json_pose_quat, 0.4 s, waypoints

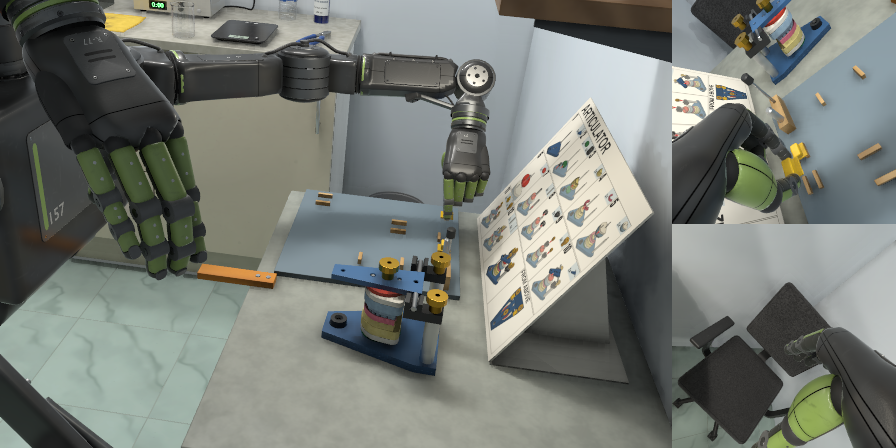R 357 -308 379, 0 0 -100, 86 -51 0, 96, tips 15 -12 123, 21 106 124, 4 106 125, -13 107 122, -28 104 102. L 571 373 76, -1 0 -100, -9 100 0, 6, tips 15 -32 124, 15 -62 125, 7 -45 63, -10 -43 56, -22 -42 51. Base. Camera 583 -726 645, -16 85 -49, 97 22 7
{"right": {"position": [0.357, -0.308, 0.379], "rotation": [0.001, 0.868, 0.497, 0.000], "gripper": 0.096, "thumb": [0.015, -0.012, 0.123], "index": [0.021, 0.106, 0.124], "middle": [0.004, 0.106, 0.125], "ring": [-0.013, 0.107, 0.122], "little": [-0.028, 0.104, 0.102]}, "left": {"position": [0.571, 0.373, 0.076], "rotation": [0.003, 0.044, -0.999, 0.000], "gripper": 0.006, "thumb": [0.015, -0.032, 0.124], "index": [0.015, -0.062, 0.125], "middle": [0.007, -0.045, 0.063], "ring": [-0.010, -0.043, 0.056], "little": [-0.022, -0.042, 0.051]}, "base": [0.000, 0.000, 0.000]}

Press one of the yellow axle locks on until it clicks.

{"right": {"position": [0.356, -0.308, 0.379]}, "left": {"position": [0.567, 0.299, 0.124], "rotation": [0.005, 0.034, -0.999, 0.001], "gripper": 0.000, "thumb": [0.017, -0.046, 0.120], "index": [0.018, -0.047, 0.120], "ring": [-0.010, -0.043, 0.055], "little": [-0.021, -0.041, 0.051]}}
